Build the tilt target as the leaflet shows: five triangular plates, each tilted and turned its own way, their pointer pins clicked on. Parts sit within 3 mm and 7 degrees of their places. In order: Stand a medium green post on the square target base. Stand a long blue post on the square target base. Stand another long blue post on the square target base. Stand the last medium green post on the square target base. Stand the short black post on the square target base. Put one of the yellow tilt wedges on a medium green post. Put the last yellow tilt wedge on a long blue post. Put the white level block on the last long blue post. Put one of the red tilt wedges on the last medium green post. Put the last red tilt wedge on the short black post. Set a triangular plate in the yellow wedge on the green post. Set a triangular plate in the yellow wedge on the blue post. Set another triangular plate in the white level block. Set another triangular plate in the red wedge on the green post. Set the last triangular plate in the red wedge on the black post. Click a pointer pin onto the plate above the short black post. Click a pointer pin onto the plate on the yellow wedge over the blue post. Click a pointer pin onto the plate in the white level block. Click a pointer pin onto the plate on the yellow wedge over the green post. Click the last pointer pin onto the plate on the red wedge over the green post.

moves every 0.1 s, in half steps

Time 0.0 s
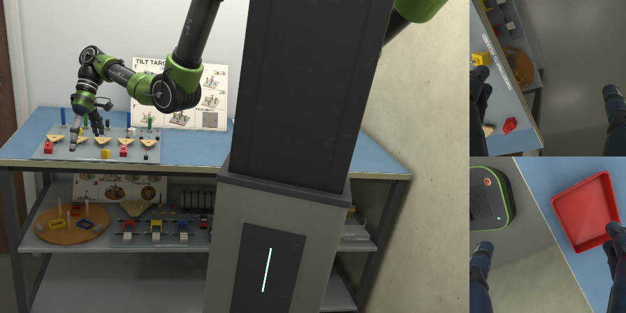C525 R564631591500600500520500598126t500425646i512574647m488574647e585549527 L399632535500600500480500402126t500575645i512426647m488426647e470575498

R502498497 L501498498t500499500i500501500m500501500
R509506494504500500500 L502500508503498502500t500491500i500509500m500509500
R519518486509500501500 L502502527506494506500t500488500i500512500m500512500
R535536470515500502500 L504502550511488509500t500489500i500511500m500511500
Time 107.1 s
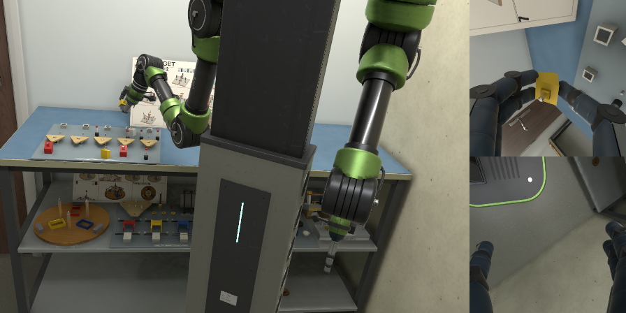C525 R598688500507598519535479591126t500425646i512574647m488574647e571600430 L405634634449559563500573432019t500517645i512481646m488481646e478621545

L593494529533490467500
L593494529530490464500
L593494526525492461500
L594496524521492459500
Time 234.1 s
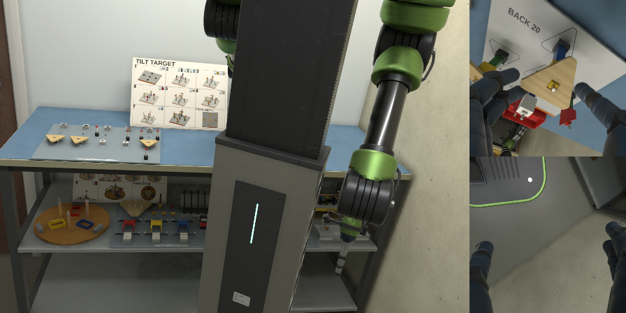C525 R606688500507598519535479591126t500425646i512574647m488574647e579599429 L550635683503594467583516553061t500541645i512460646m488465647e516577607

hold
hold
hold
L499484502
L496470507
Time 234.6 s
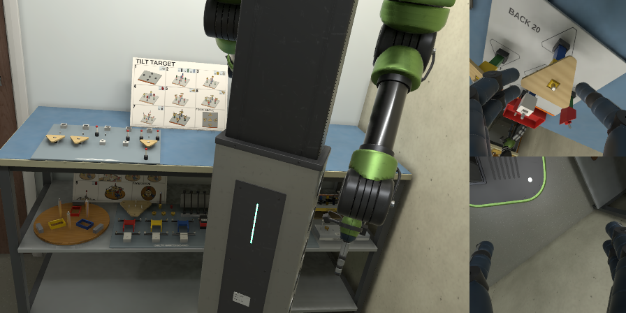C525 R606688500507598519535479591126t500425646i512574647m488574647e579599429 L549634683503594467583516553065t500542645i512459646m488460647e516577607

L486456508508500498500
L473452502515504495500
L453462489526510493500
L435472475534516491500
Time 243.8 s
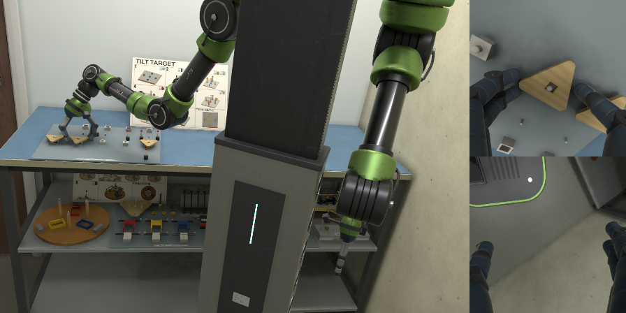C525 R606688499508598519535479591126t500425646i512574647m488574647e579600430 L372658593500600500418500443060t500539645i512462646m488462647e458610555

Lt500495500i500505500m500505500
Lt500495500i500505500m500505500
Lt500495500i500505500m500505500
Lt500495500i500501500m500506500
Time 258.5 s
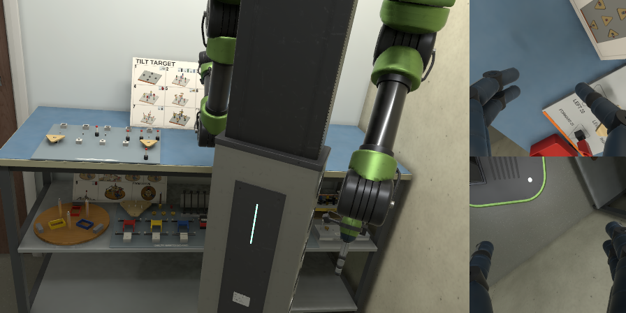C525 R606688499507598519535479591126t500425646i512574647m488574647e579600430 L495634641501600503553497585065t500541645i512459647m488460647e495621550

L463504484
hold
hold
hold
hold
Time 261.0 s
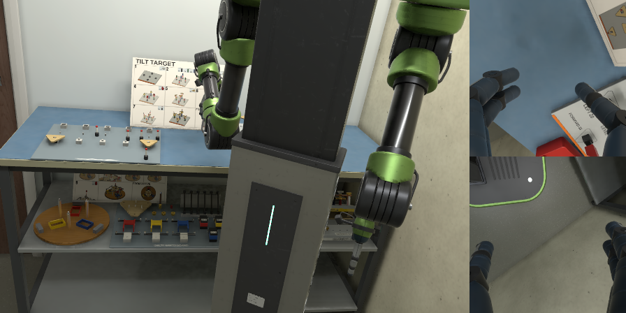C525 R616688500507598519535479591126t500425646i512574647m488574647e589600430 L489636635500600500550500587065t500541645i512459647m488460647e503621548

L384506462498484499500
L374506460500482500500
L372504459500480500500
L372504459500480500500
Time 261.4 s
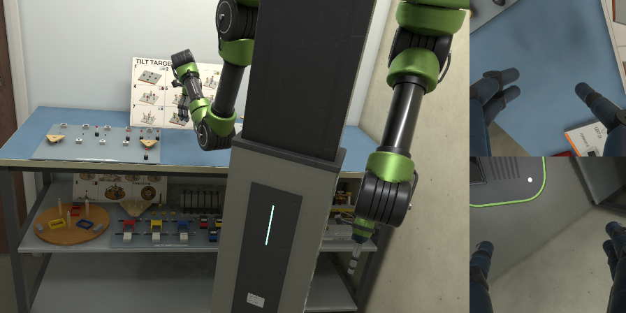C525 R615688500507598519535479591126t500425646i512574647m488574647e589600430 L467637628502600500540499592065t500541645i512459647m488460647e498621547

L372504459499478502500
L373506457499478502500
L373504457499478502500
L372504459500478500500
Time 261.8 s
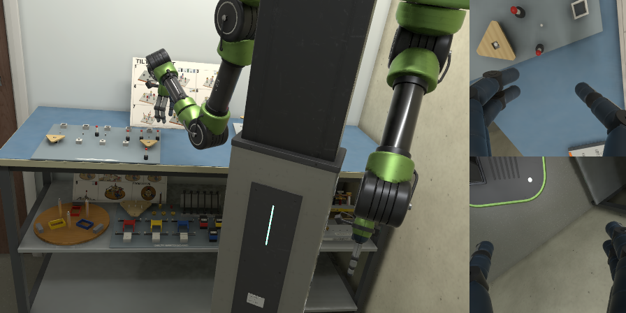C525 R616688500507598519535479591126t500425646i512574647m488574647e589600430 L444638621502600500527500596065t500541645i512459647m488460647e492620547

L372504459500480500500
L372504459499480502500
L373504457499480502500
L373504457501478503500
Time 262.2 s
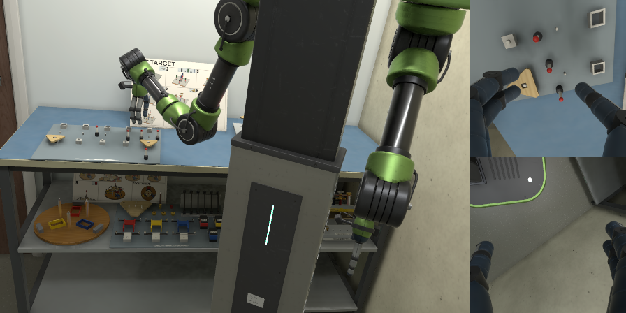C525 R615688500507598519535479591126t500425646i512574647m488574647e589600430 L421639614503600500515500599065t500541645i512459647m488460647e482617549

L373504457501478503500
L373504457501478503500
L376502456499480502500
L375504458501480503500
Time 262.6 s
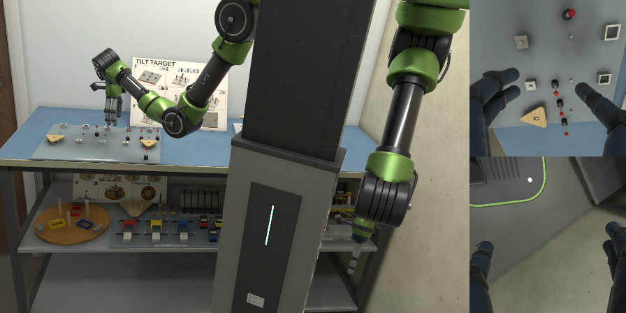C525 R615688500507598519535479591126t500425646i512574647m488574647e589600430 L399640606502600500502500600065t500541645i512459647m488460647e471613549

L375504458501480503500
L375504458500478504500
L376504456498480503500
L376506456498482503500
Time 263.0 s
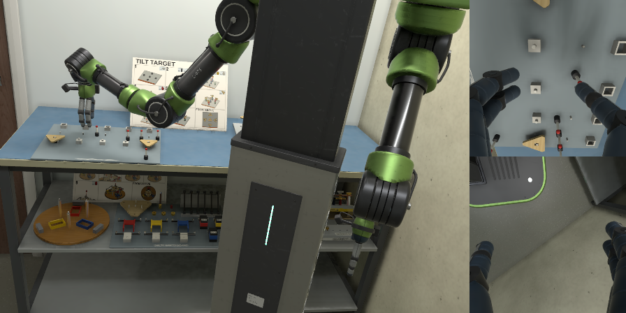C525 R615688500507598519535479591126t500425646i512574647m488574647e589600430 L376641598501600500490500599065t500541645i512459647m488460647e458606549

L376508456501488503500
L384510459501492503500
L397512465
L420514473
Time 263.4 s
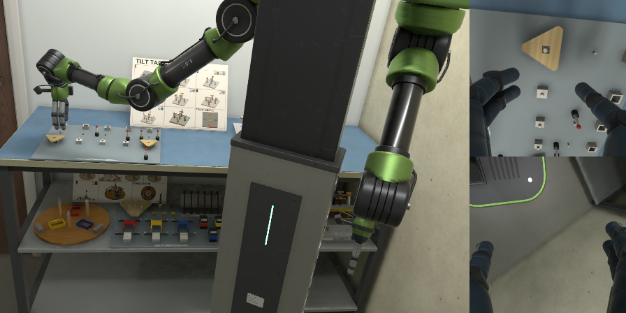C525 R615688500507598519535479591126t500425646i512574647m488574647e589600430 L356644591501600500485500599065t500541645i512459647m488460647e443593549

L444514481
L469510490
hold
hold
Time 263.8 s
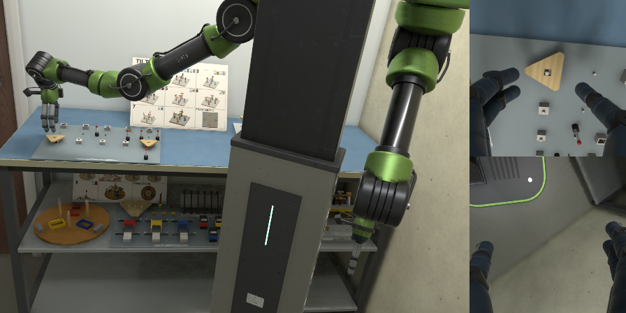C525 R615688500508598519535479591126t500425646i512574647m488574647e588600430 L350646589501600500485500599065t500541645i512459647m488460647e436586549

hold
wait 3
L506498502
hold
hold
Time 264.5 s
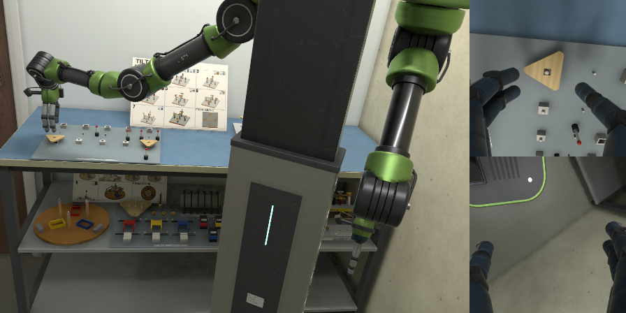C525 R615688500508598519535479591126t500425646i512574647m488574647e589600430 L351646589500600500485500599065t500541645i512459647m488460647e437587549

hold
hold
L502516497
L503534495500498500500
L504554493
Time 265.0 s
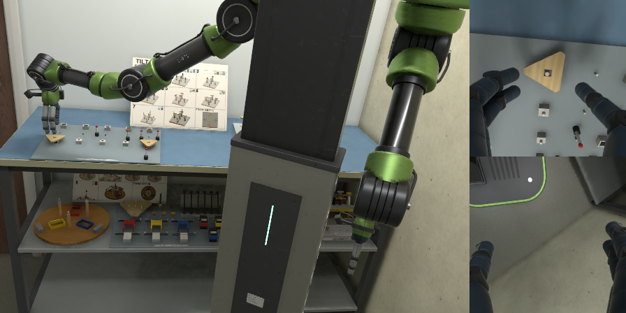C525 R615688500508598519535479591126t500425646i512574647m488574647e589600430 L351648589500600500485500599065t500541645i512459647m488460647e436587548

L503558495
L502548497
L503532499
hold
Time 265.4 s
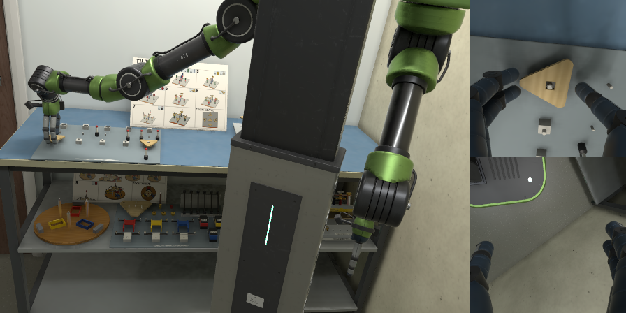C525 R615688500508598519535479591126t500425646i512574647m488574647e589600430 L351657588501600500484500599065t500541645i512459647m488460647e436585548

L502504501
hold
Lt500496500i500504500m500504500
L503498499t500495500i500505500m500505500
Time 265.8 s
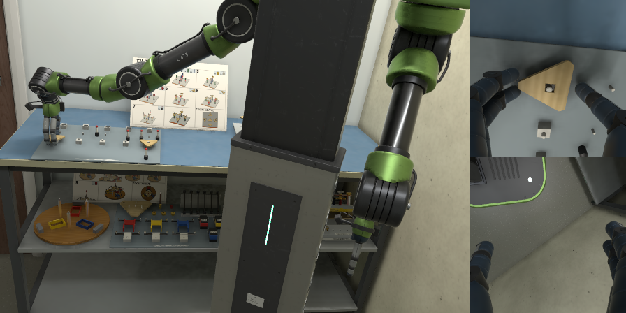C525 R615688500508598519535479591126t500425646i512574647m488574647e588600430 L351658588500600500484500599064t500541645i512460647m488460647e435585549

Lt500495500i500505500m500505500
Lt500495500i500505500m500505500
Lt500495500i500505500m500505500
Lt500495500i500505500m500505500
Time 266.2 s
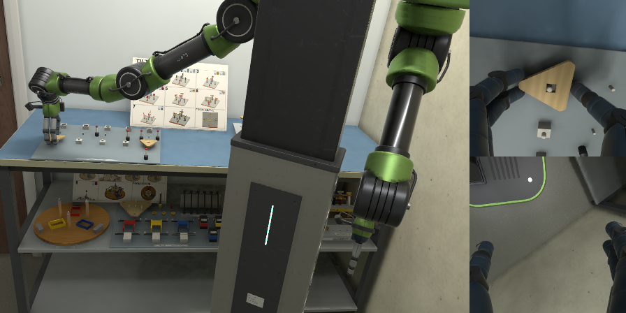C525 R615688500508598519535479591126t500425646i512574647m488574647e589600430 L351658588500600500484500599052t500535645i512465647m488466647e435585549

Lt500495500i500505500m500501500
Lt500501500i500505500
Lt500501500i500505500
Li500506500
hold
Li500506500
Lt500498500i500502499m500502499
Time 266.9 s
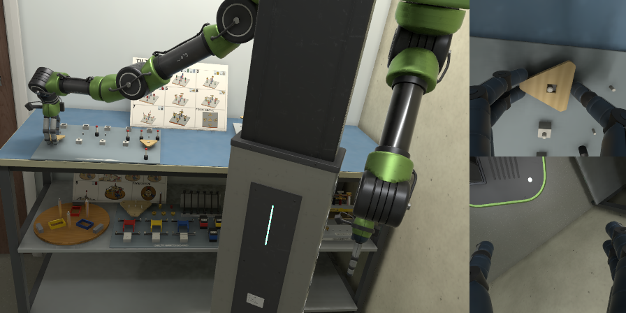C525 R615688500508598519535479591126t500425646i512574647m488574647e589600430 L351658588500600500484500599050t500535646i512469647m488466647e435585548

Lt500494499i500504499m500505499
Lt500492499i500506498m500507499
Lm500506499
Lt500493499i500508498m500507499
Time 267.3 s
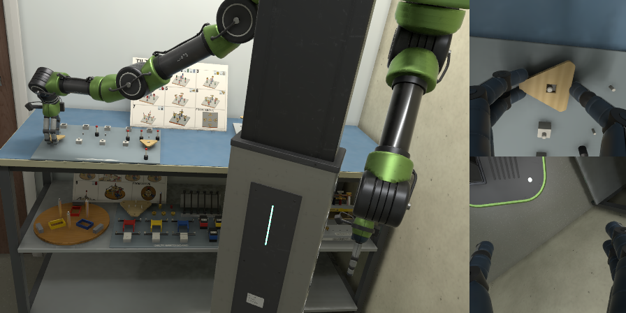C525 R615688500508598519535479591126t500425646i512574647m488574647e589600430 L351658588500600500484500599048t500533645i512469647m488467647e435585549

hold
hold
L502490501i500507499
L502482501
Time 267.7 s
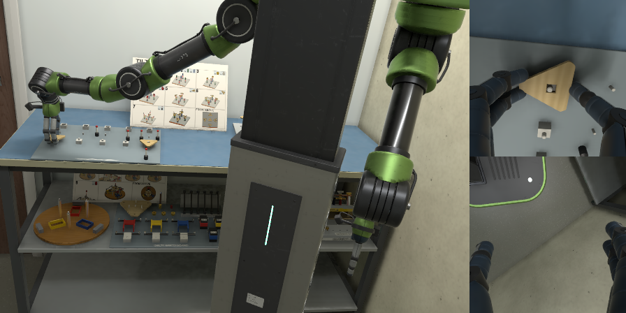C525 R615688500508598519535479591126t500425646i512574647m488574647e589600430 L351658588500600500484500599048t500533645i512469647m488468647e435585548

L504462500
L509446501
L537436505
L569436511
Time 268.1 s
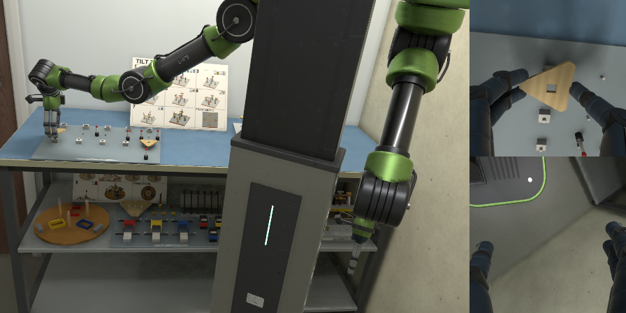C525 R615688500508598519535479591126t500425646i512574647m488574647e589600430 L352650589500600500484500599048t500533645i512470647m488468647e438589548

L604446516503500502500
L620456520507500504500
L631466522511504509500
L633472523514508511500
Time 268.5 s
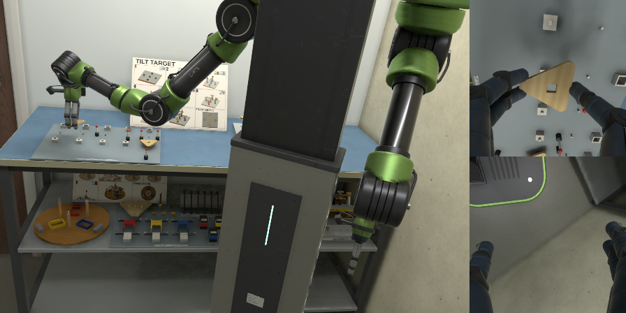C525 R615688500508598519535479591126t500425646i512574647m488574647e589600430 L371642592497600504485496599048t500533645i512470647m488468647e456605546

L634476524516514515500
L634480524518520516500
L634482524517524518500
L634484524516528520500
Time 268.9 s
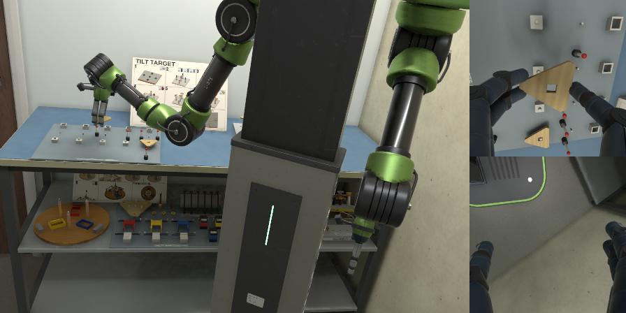C525 R615688500508598519535479591126t500425646i512574647m488574647e589600430 L391638597488598513494486599048t500533645i512470647m488468647e476617541

L635484527514530519500
L635484527513530517500
L634486528513530517500
L632486527511530516500
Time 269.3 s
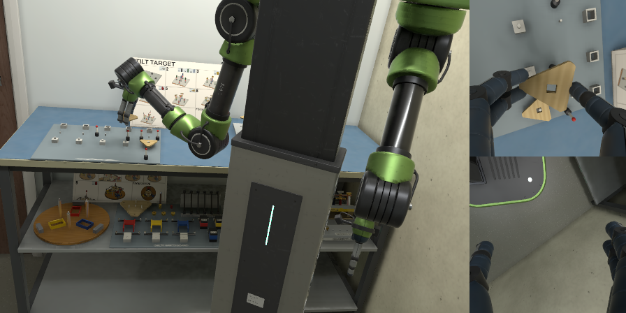C525 R616688500508598519535479591126t500425646i512574647m488574647e589600430 L417635602479594525516478596048t500533645i512470647m488468647e495622535

L632486527509530515500
L632486527508530514500
L632488527507530512500
L629490528505530510500
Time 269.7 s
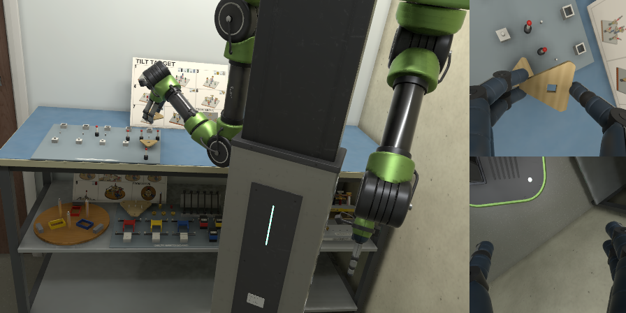C525 R616688500508598519535479591126t500425646i512574647m488574647e589600430 L440632608475591534535476591048t500533645i512470647m488468647e510623527

L629490528502528508500
L628490530500528507500
L630490531497528505500
L629490532495530504500
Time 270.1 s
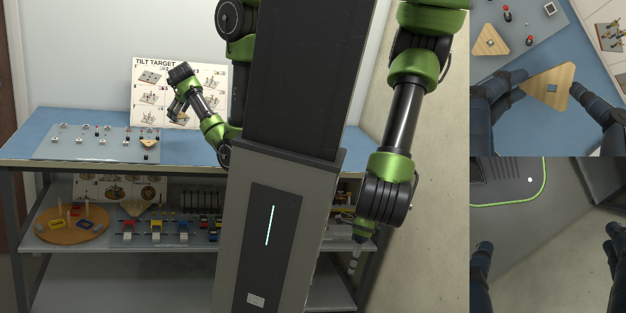C525 R616688500507598519535479591126t500425646i512574647m488574647e589600430 L463631614476590538551479583048t500533645i512470647m488468647e516622518

L629490532493530503500
L629490532491530504500
L628490534488528504500
L628490537487528506500
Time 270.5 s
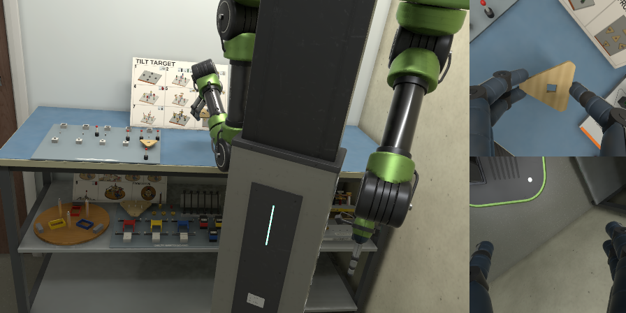C525 R616688500507598519535479591126t500425646i512574647m488574647e589600430 L486629620480591536566485574048t500533645i512470647m488468647e513622516

L628490537484528506500
L628492537481528507500
L630492538479526508500
L630492538477526509500
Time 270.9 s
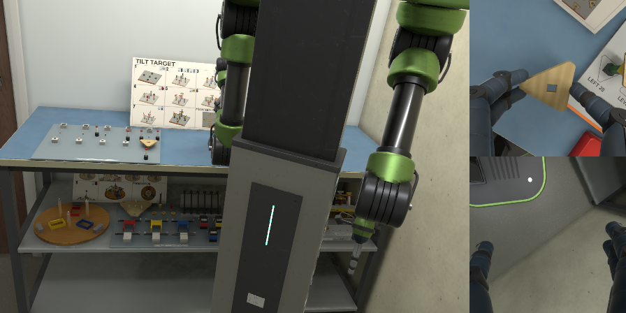C525 R616688500507598519535479591126t500425646i512574647m488574647e589600430 L505628625481593531576495565048t500533645i512470647m488468647e508623527

L630492538475526513500
L630492538474526514500
L631492541475526517500
L631494541475526517500
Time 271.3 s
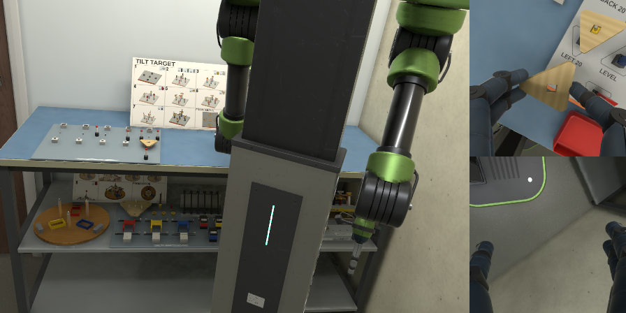C525 R616688500507598519535479591126t500425646i512574647m488574647e589600430 L531627633475595518586513550048t500533645i512470647m488468647e513622546

L631496541473526521500
L628496541472526522500
L629496544473526523500
L629498544473524523500
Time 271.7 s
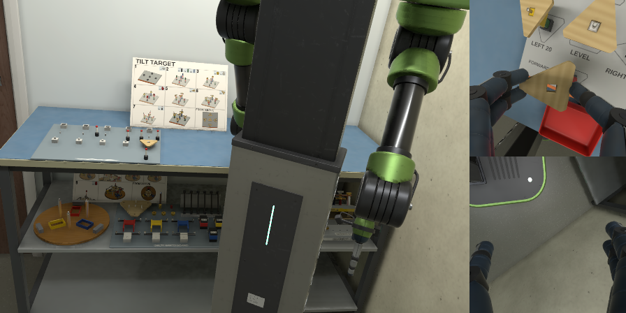C525 R616688500507598519535479591126t500425646i512574647m488574647e589600430 L551627640466594508589529534048t500533645i512470647m488468647e526614565

L627502546475522524500
L624506548475518524500
L611514549479514522500
L595520549483510520500
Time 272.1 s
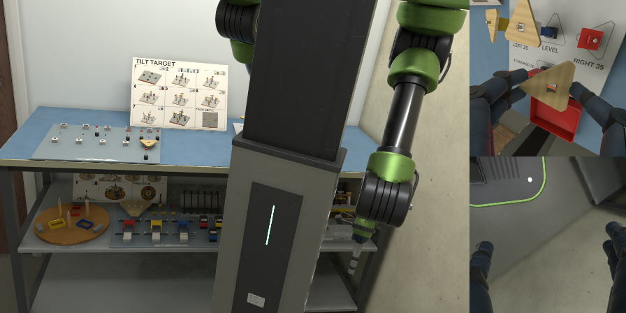C525 R616689500507598519535479591126t500425646i512574647m488574647e589600430 L575628650450587497586549515048t500533645i512470647m488468647e543599581

L559528542489506517500
L526530533494502510500
L504524519497500505500
hold
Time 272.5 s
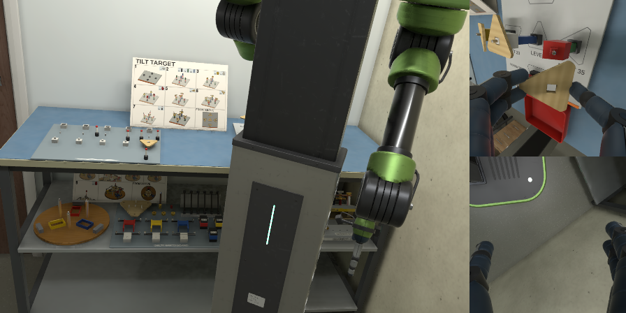C525 R616689500507598519535480591126t500425646i512574647m488574647e589599430 L583632656443582492581558510048t500533645i512470647m488468647e551588588

hold
hold
L498500499501502498500
hold
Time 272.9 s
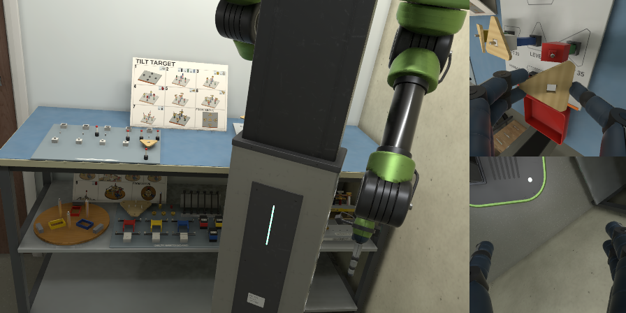C525 R616689500507598519535479591126t500425646i512574647m488574647e589599430 L582633656443582492581558510048t500533645i512470647m488468647e551588589

hold
L497500508
L494500520
L490504534
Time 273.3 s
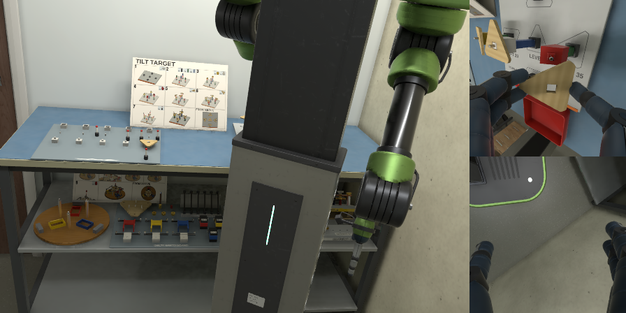C525 R616689500507598519535479591126t500425646i512574647m488574647e589599430 L582633658443582493581557509048t500533645i512470647m488468647e551587589

L484510540501502498500
L482512531
L485512519
L486514508
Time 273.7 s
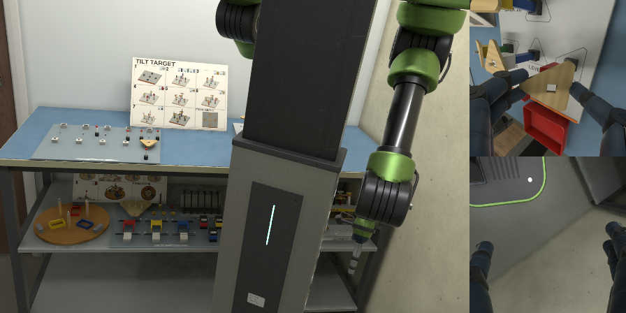C525 R616689500507598519535479591126t500425646i512574647m488574647e589599430 L580635664443582493582557509048t500533645i512470647m488468647e550583593

L486516500
L488514497
L492506497502502501500
hold
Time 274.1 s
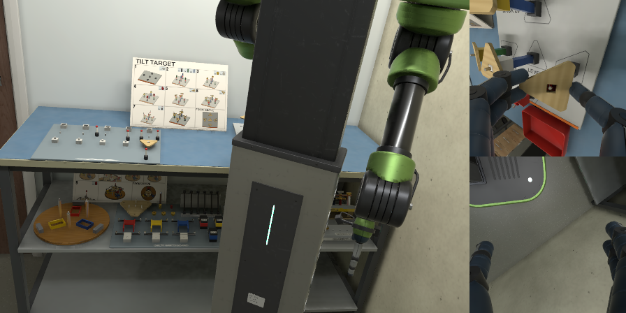C525 R616689500507598519535479591126t500425646i512574647m488574647e589599430 L578638664444582494582557509048t500533645i512470647m488468647e549585593

hold
hold
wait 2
L498498496
L496498495
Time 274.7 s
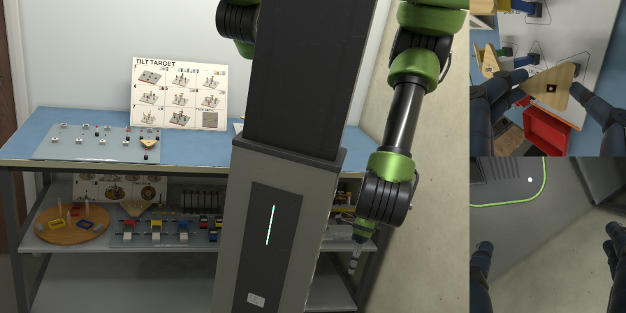C525 R616689500507598519535479591126t500425646i512574647m488574647e589599430 L578638664443582495582557509048t500533645i512470647m488468647e549585592

hold
hold
hold
L497502498
L494504498
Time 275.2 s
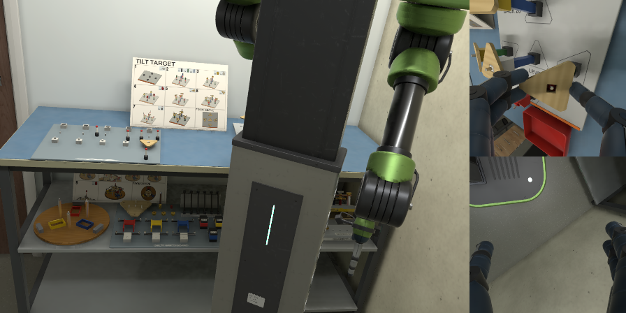C525 R616689500507598519535479591126t500425646i512574647m488574647e589599430 L577638664443582495582557509048t500533645i512470647m488468647e549585592

L491506499
L491506499
L492506497
L495506497
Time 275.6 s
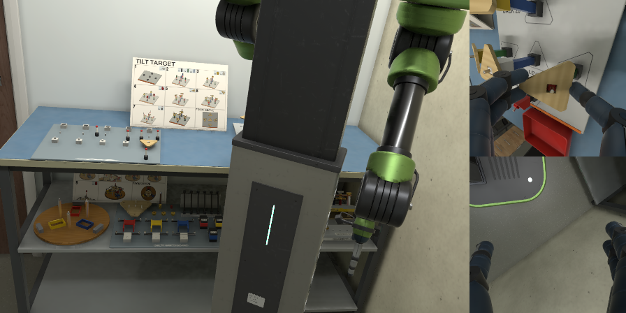C525 R616689500507598519535479591126t500425646i512574647m488574647e589599430 L576639664443582495582557509048t500533645i512470647m488468647e548586592

L495504497
L497502498
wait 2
Lt500496499i500503499m500503499
Lt500501500i500501500m500501500
Lt500502500i500498500m500498500
Lt500503500i500497500m500497500
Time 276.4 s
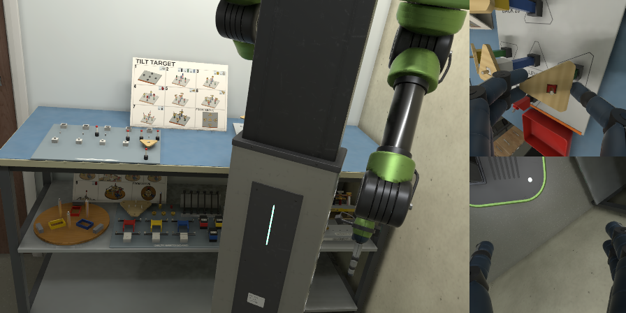C525 R616689500507598519535479591126t500425646i512574647m488574647e589599430 L576640664443582495582557509050t500535645i512469647m488467647e548587592

Lt500503500i500496500m500496500
Lt500507500i500491500m500493500
Lt500505500
Li500495500m500496500
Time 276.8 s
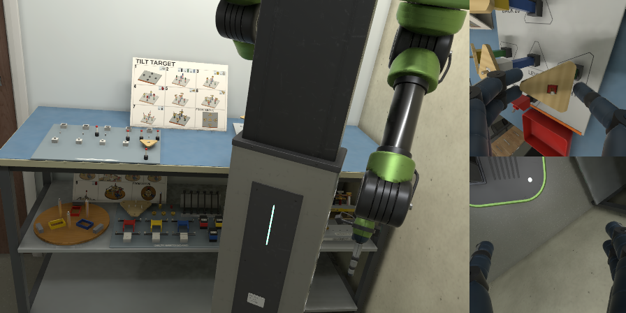C525 R616689500507598519535479591126t500425646i512574647m488574647e589599430 L576640664443582495582557509062t500540645i512462647m488461647e548587592

Lm500499500
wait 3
L507486500
L516472501
L527452498501500498500
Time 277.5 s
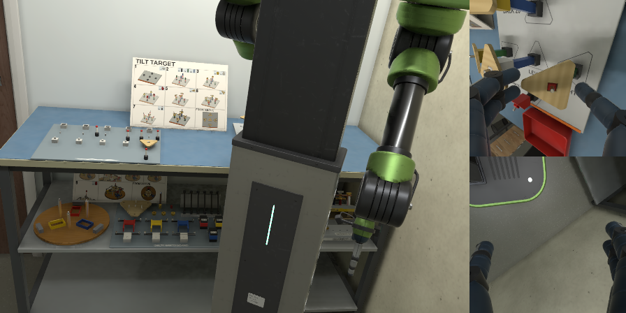C525 R616689500507598519535479591126t500425646i512574647m488574647e589599430 L577638664443582495582557509064t500541645i512460647m488460647e549586592

L530438498503500495500t500502500i500498500m500498500
L519436493515504488500
L500446488525510480500
L475462479529516476500
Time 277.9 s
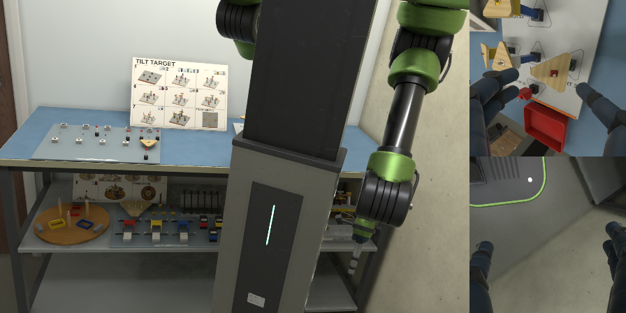C525 R616689500507598519535480591126t500425646i512574647m488574647e589599430 L581629664447585500584553510067t500542645i512459647m488459647e548589589

L458470476531522474500
L444478472528528478500
L437486472528532482500
L437492472526536486500
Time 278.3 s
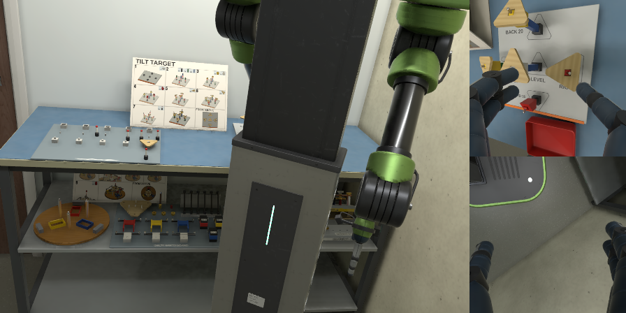C525 R616688500507598519535479591126t500425646i512574647m488574647e589599430 L574624660463590525593537504067t500543645i512458647m488458647e538604578

L437496472523538491500
L439498473519540496500
L440500476519542500500
L441502477518542505500
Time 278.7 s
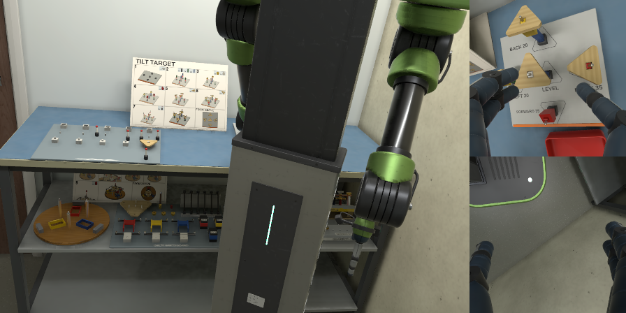C525 R616689500507598519535479591126t500425646i512574647m488574647e589600430 L563623656476586545593533486067t500543645i512458647m488458647e527613567

L441502477519542507500
L441504474517542511500
L441504474517542514500
L441506474517540518500
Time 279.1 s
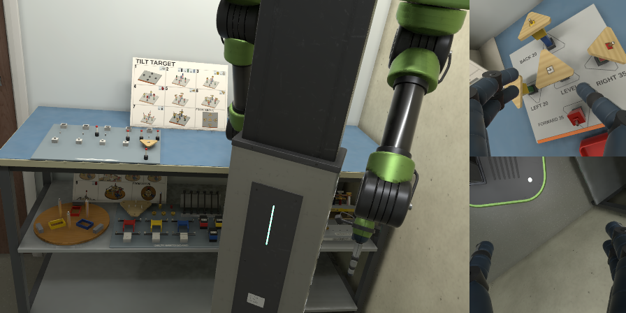C525 R616689500507598519535479591126t500425646i512574647m488574647e589600430 L553624652485579559585541467067t500543645i512458647m488458647e520618557

L441506474518538521500
L440508476517536525500
L440508476516534527500
L440508476515534529500
